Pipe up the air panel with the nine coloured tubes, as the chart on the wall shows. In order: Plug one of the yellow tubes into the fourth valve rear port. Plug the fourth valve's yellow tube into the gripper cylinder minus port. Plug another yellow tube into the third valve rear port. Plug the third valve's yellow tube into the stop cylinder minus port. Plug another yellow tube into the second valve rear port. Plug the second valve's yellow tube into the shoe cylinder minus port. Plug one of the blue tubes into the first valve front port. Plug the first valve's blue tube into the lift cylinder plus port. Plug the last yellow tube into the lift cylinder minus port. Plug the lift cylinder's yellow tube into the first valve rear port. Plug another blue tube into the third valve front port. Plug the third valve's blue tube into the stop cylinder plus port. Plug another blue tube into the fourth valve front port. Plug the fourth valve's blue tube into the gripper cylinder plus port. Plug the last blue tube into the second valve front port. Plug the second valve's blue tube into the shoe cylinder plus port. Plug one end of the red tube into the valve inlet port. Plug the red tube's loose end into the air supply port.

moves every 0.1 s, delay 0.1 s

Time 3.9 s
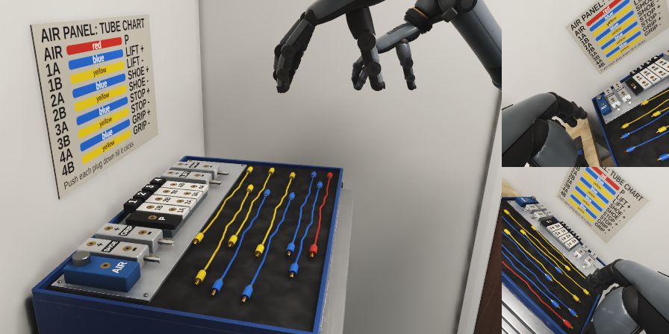C521 R575547508500600500401500512096t517487622i529606624m506607625r482607621e666560505 L526526397500600500599500488096t517513622i529394623m506393625r482393621e565507311

hold
R504500496
R509500490
R512500488
R512499488e508502497
R508499492e509498498
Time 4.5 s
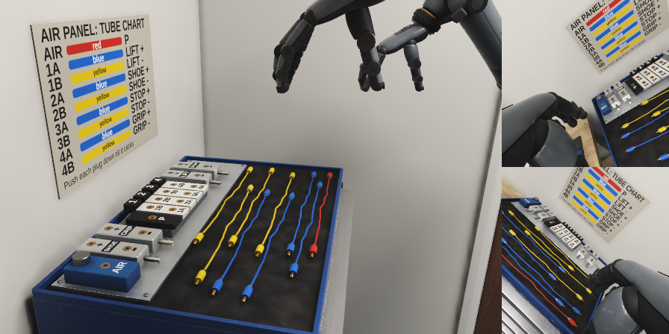C521 R579547504500600500401500511096t517487622i529606623m506607625r482607621e667562504 L525526397500600500599500488096t517513622i529394623m506393625r482393621e565507311

hold
hold
hold
hold
B500500496
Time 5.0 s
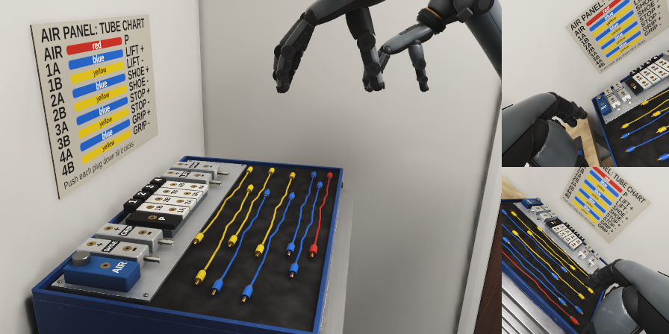C521 R580547503500600500401500511096t517487622i529606623m506607625r482607621e669562503 L525526397500600500599500488096t517513622i529394623m506393625r482393621e565507311

B500500484
B500500468
R502500501 L501500502 B500500452
B500500441
R502501502 L502499503 B500500434
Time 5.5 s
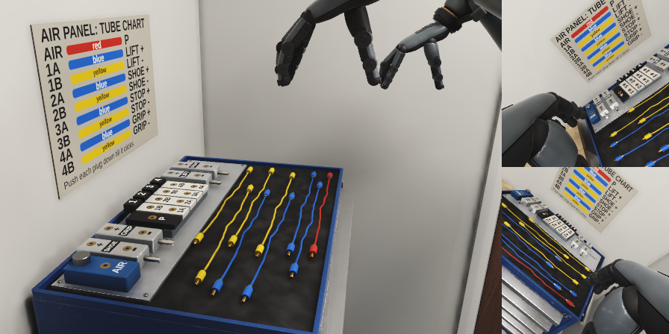C521 R594546510501600501402500522096t517487622i529606623m506607625r482607621e680562502 L528526411500600500597500478096t517513622i529394623m506393625r482393621e559507319

B500500431
B500500430
L500500499 B500500432
B500500440
B500500451
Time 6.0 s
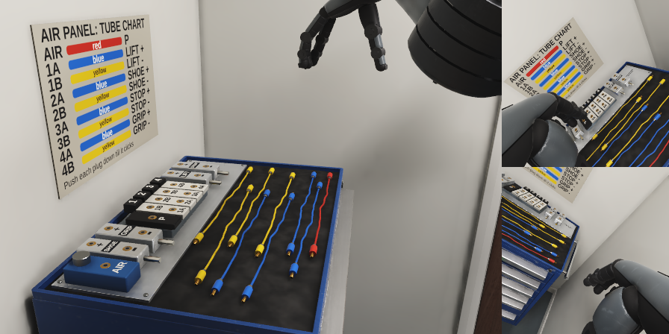C521 R630547523500600500411500546096t517487622i529606623m506607625r482607621e710562492 L541526445500600500588500453096t517513622i529394623m506393625r482393621e546507347

L499500499 B500500464
B500500478
R498499498 L498500497 B502500492
R497499499 L498500497 B510500500
B522500502
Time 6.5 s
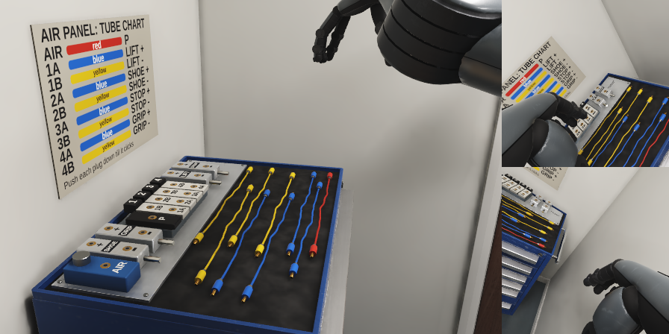C521 R644547526500600500416500555096t517487622i529606623m506607625r482607621e723562486 L547525456499600500583501445096t517513622i529394623m506393625r482393621e543507361

R496501502 B536500501
B547500500
B555500500
B559500500
B558500500
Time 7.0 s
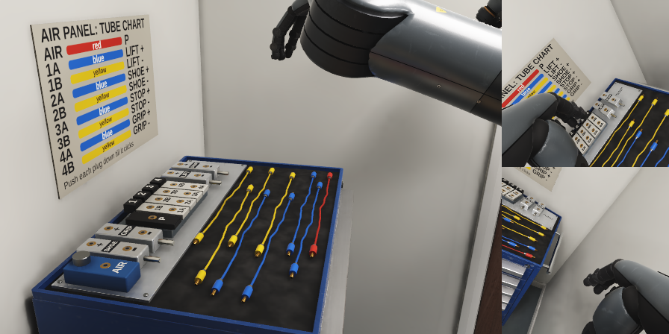C521 R623547539500600500416500555096t517487622i529606623m506607625r482607621e705562497 L526526469500600500584500445096t517513622i529394623m506393625r482393621e525507372

B555500499
B548500499
B538500499
B525500500
B511500501
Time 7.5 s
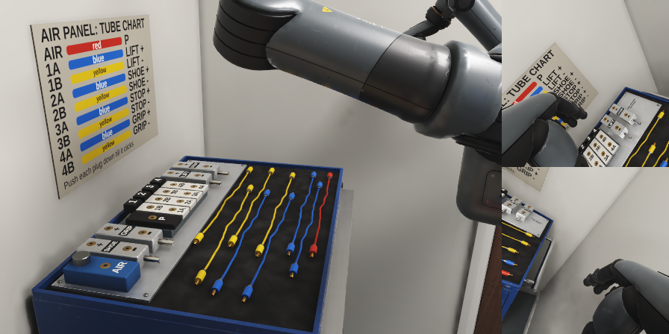C521 R600547554501600500416501555096t517487622i529606623m506607625r482607621e682562513 L504526484500600500583500445096t517513622i529394623m506393625r482393621e502507388

B502500507
B499500518
L502498497 B499500533
R496501500 B499500547
L494502500 B500500558
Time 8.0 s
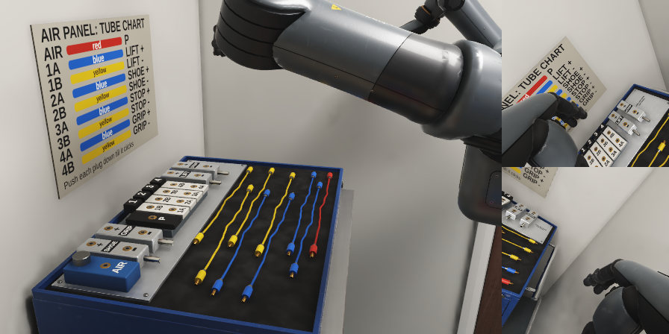C521 R592546552500600500413500549096t517487622i529606623m506607625r482607621e675562517 L500525476499600500587501451096t517513622i529394623m506393625r482393621e501507383

R496500499 B500500565
B500500570
L502499498 B500500573
B500500573
L500500500 B500500570
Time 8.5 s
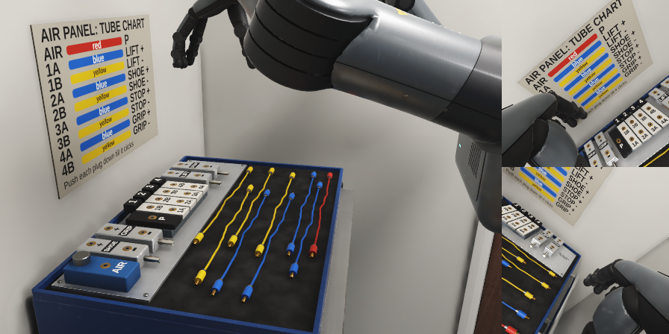C521 R554547541500600500403500525096t517487622i529606623m506607625r482607621e646562528 L486526443500600500597500475096t517513622i529394623m506393625r482393621e511507355

B500500563
B500500555
B500500545
R502499501 B500500532
B500500518
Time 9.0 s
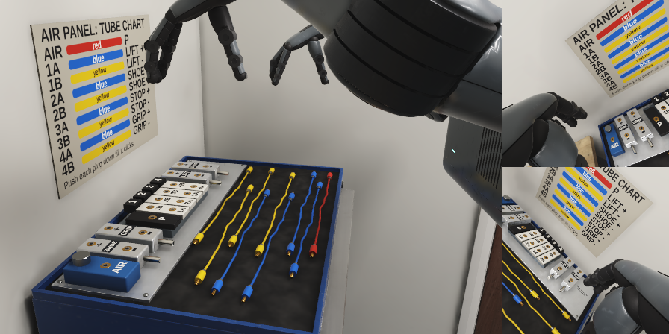C521 R528547524500600501400500504096t517487622i529606623m506607625r482607621e618562532 L481526414500600500600500496096t517513622i529394623m506393625r482393621e526507333

R501500502 L501500503
R501501502
hold
hold
hold
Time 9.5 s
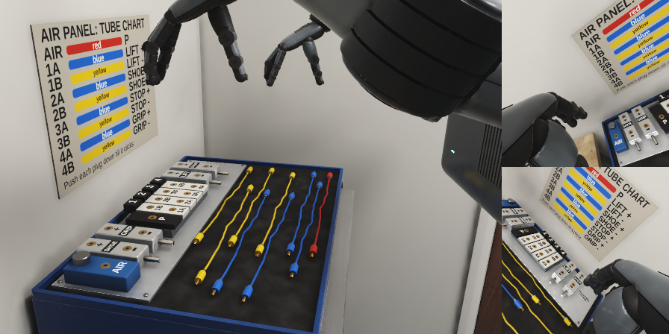C521 R526547523500600500400500502096t517487622i529606623m506607625r482607621e614562532 L481526413500600500600500498096t517513622i529394623m506393625r482393621e529507330

hold
hold
hold
hold
R500496500e500496500 L500496500e500496500
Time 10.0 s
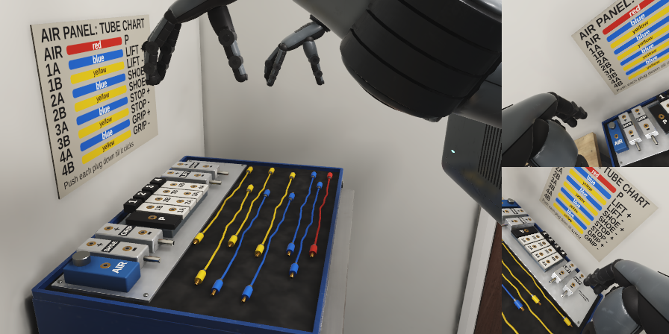C521 R526547523500600500400500502096t517487622i529606623m506607625r482607621e615562532 L481526413500600500600500498096t517513622i529394623m506393625r482393621e529507330

R500488499e500489500 L500489499e500489500
R500481499e500482500 L501481499e500482500
R501476500e499478501 L501476500e500478501
R501475500e498477501 L500475500e500477501
R500476500e499477501 L500476500e500477501
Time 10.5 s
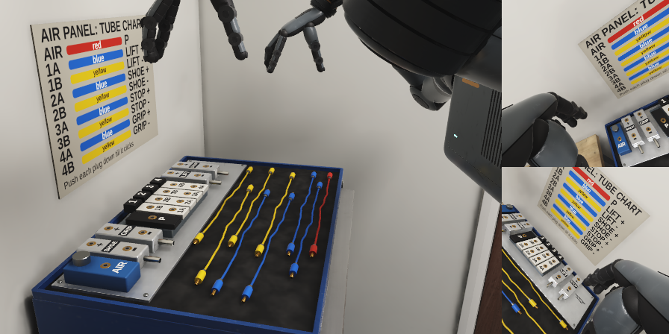C521 R526537523500600500400500502096t517487622i529606623m506607625r482607621e614555532 L481516412500600500600500498096t517513622i529394623m506393625r482393621e529500330

R500481500e501480500 L500480500e500479500
R500487500e503484498 L500487500e500483499
hold
hold
hold
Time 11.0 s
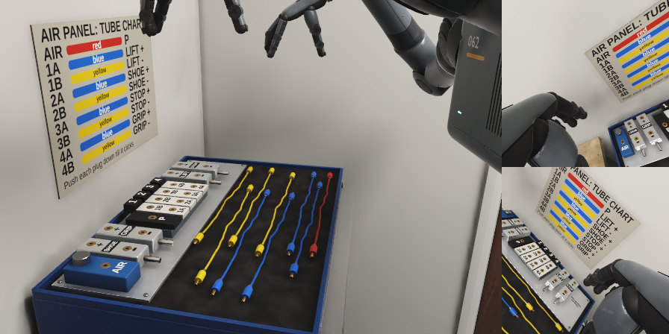C521 R526530523500600500400500502096t517487622i529606623m506607625r482607621e615545532 L482509413500600500600500498096t517513622i529394623m506393625r482393621e529490330

hold
L500499500
hold
Rm500491501r500497501
Rm500466493r502477499
Ri500499500m500444472r505443481
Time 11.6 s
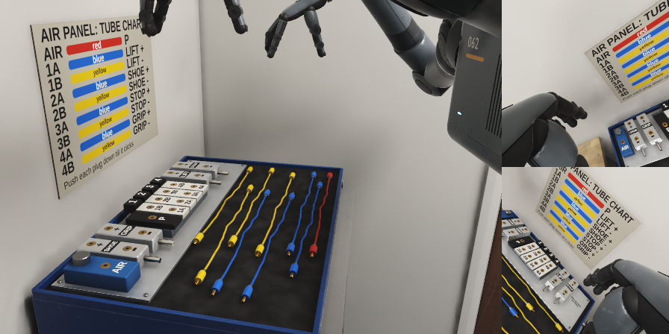C521 R526530523500600500400500502096t517487622i529606623m506602625r482605622e614546532 L481509413500600500600500498096t517513622i529394623m506393625r482393621e529490330

Rm500448457r505439456
Rm500470461r503458450
hold
Rm500497491
Rm500500495r500500494
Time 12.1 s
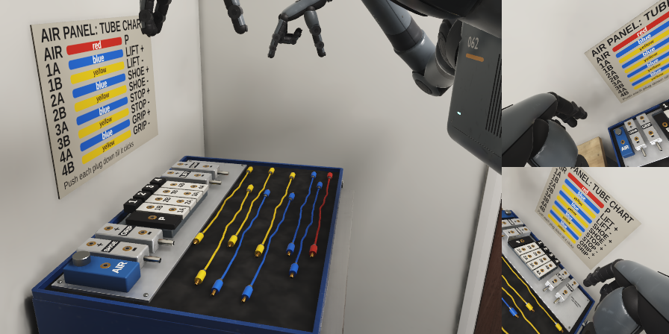C521 R526530523500600500400500502071t517487622i529605624m506544580r487539572e615546532 L481509413500600500600500498096t517513622i529394623m506393625r482393621e529490330

R499501500500499500500t500504501i499491501m500500496r500501496 L501500497
R498505501499494500500t500509502i499486502 L504499490
R496509502498489499500t500511502i499484498 L507498481
R493513503498484498500t500512500i499487492 L509497472
R491517503498479498500t500511496i499488487 L511498467
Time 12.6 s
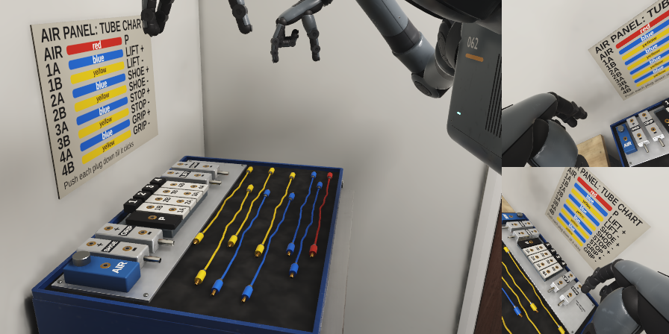C521 R525533524501600499400501493057t517495624i528592625m506544575r487540567e614546532 L483509408499600500600501498096t517513622i529394623m506393625r482393621e531491326

R489521503497475498500t500510492i499489487 L512498465
R488523504497473497500t500512485i499490491 L512497466
R487524505498473496500t500511487i499490496 L511497467
R487525505499473496500t500511491i499490499 L511497466
R487525504499472496500t500510497i499489500 L512497466
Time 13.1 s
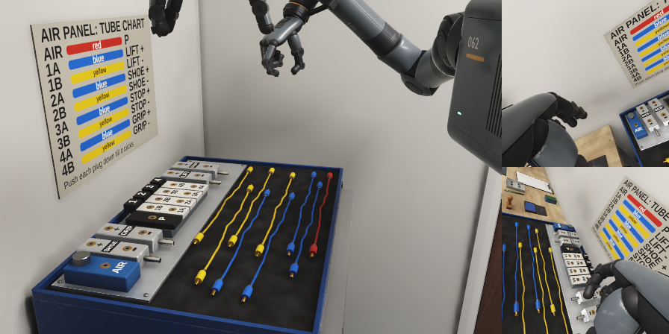C521 R518546526510599496418506444026t517515609i526572609m506544575r487540567e608546533 L490507388499600500600501498096t517513622i529394623m506393625r482393621e541493310

R488524503498472496500t500510499i499495500e481480507 L512497466
R487525503498472496500t500510500i500495500e479474508 L512497465
R487525503499472496500t500508500e476474506 L512497465
R487525503499472497500t500498499i499496498e471475504 L512498465
R487525502500472497500t500495500i500499500e469480500 L511498466
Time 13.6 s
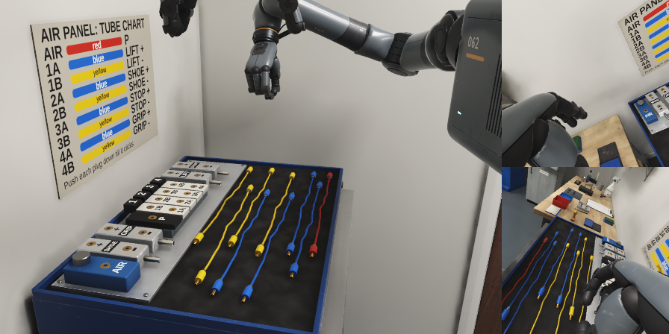C521 R512558529519598501454509412009t517528608i525563609m506544575r487540567e595535537 L496506370499600500600501498096t517513622i529394623m506393625r482393621e557494296

R487527502501472496500t500500499e464485497 L511497465
R486527503502472497500t500503500i500501501e462491494 L512497465
R487527503502471497500e463496491 L512497465
R487526502503471497500t500502499i500498499e465500488 L512496466
R488526502504472497500t501509497i499491496m500500497r500500497e467498488 L512497466
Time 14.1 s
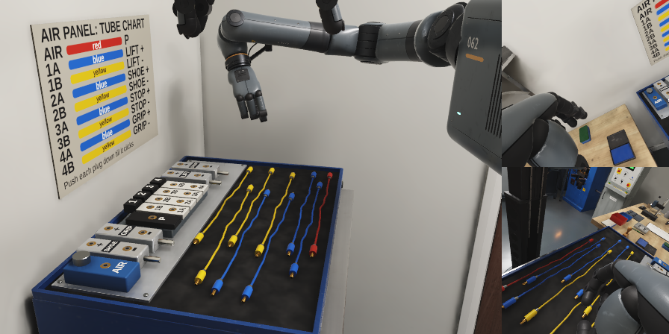C521 R506572532523597513507512401008t517528607i525562609m506544575r487540567e575528534 L502505351500600500600500498096t517513622i529394623m506393625r482393621e580491288

R488527502504472497500t500502500i500501500m500501500r500499500e469498487 L512497466
R488527502503472497500i500503501m500500501r500500501e472498486 L512497467
R489528501503472497500m500500502e475497486 L511498470
R491532501504472498500e479501487 L508499476
R494534500504473499500e487507490 L505499484
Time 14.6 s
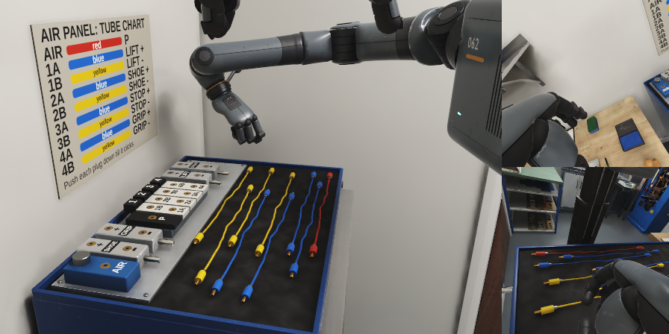C521 R498589534517594531561515422006t517531607i525562609m506544575r487540567e558527527 L509503332500600500600500498096t517513622i529394623m506393625r482393621e605485291

R499535499504477499500e492512493 L503499493
R501532499503481500500
R501524499502486500500
R501516499501491500500
R501507499501495500500 L500500500
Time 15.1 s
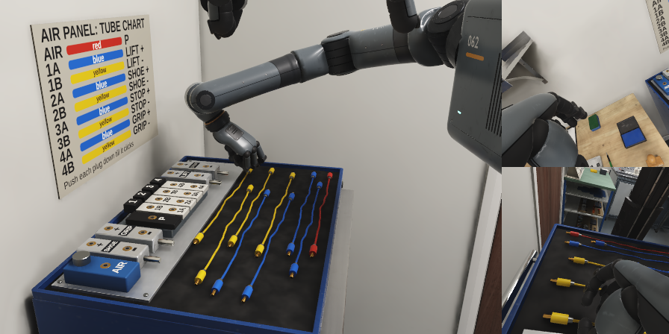C521 R497604535506591540585517450006t517531607i525562609m506544575r487540567e554532523 L510503329500600500600500498096t517513622i529394623m506393625r482393621e610484292

hold
hold
hold
R502504506500503500500
R504509512500505500500
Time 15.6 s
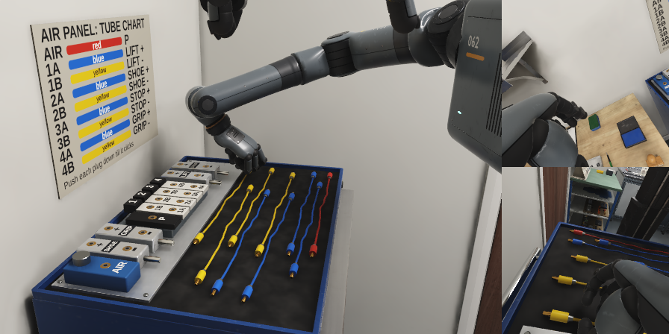C521 R497605535505591541586517452006t517531607i525562609m506544575r487540567e554533523 L510503329500600500600500498096t517513622i529394623m506393625r482393621e610484292

R505511514500505501500
R504511513500504501500
R503509509500503500500
R502508504
R500507501
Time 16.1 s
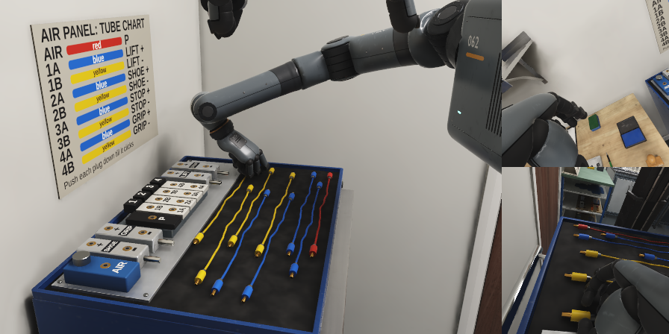C521 R500611541508591540582517445006t517531607i525562609m506544575r487540567e554535522 L510503329500600500600500498096t517513622i529394623m506393625r482393621e610484292

R500506499
R501506500
R500506500t498499502
Ri500501501
hold
R500505500
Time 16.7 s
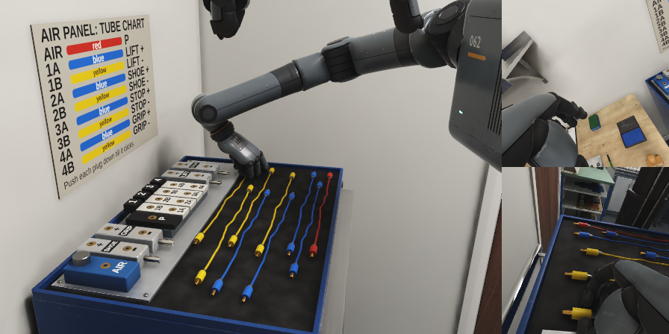C521 R500612541507591541582518445005t519531607i525562608m506544575r487540567e554536522 L510503329500600500600500498096t517513622i529394623m506393625r482393621e610484292

R500501501t497498502i500501501
R500498501
R500496500499498500500t497498502
R501496499500496500500
R502497498500493500500
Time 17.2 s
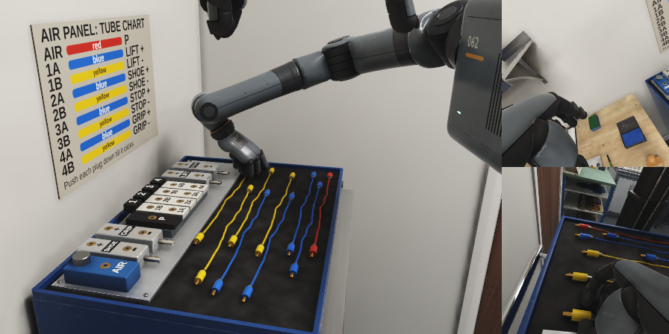C521 R500611541506591540583518447006t516531608i525562609m506544575r487540567e555535523 L510503329500600500600500498096t517513622i529394623m506393625r482393621e610484292

R503499497500492499500t501500500
R502502498500494500500t502501499
R501505500500496500500
R501507500t501501499
R500507500
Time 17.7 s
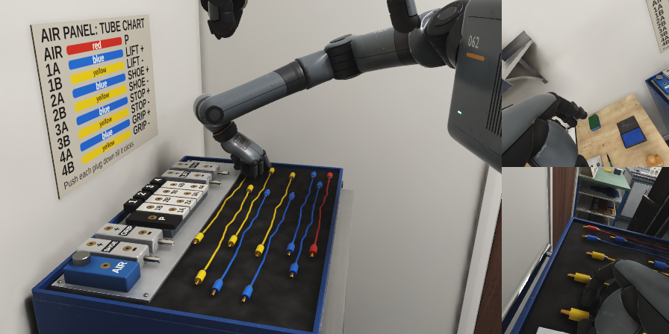C521 R500611540502591541588518456007t517530608i525562609m506544575r487540567e557535524 L510503329500600500600500498096t517513622i529394623m506393625r482393621e610484292

R500506500
hold
hold
hold
R499501500
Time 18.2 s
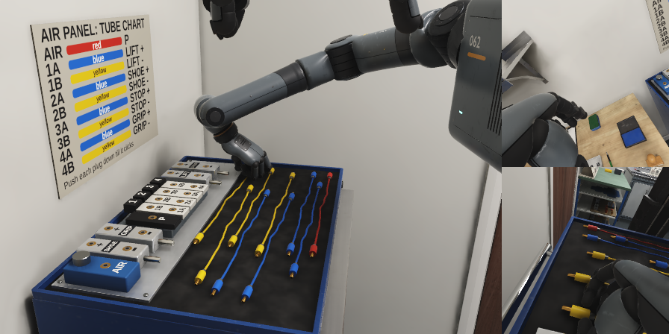C521 R501612540502591541588518456005t518531607i525561608m506544575r487540567e557535524 L510503329500600500600500498096t517513622i529394623m506393625r482393621e610484292

R499497500
R500495501500503500500i500502501
R502494501500505500500
R503498500500504500500i500500499
R502503500500503500500i500499500
